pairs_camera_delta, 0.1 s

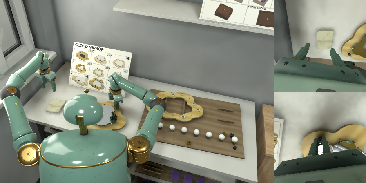R -129 94 1631, -2 77 64, 36 61 -71, 14. L -539 -23 1589, -2 76 65, 92 27 -30, 70. Base. Camera 1163, 2 -76 -65

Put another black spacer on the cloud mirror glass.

R: position x=-1 y=+1 z=+1 grip=-14 | L: position x=+0 y=+0 z=+0 | base forward=+0 left=+0 turn_left=+0.0
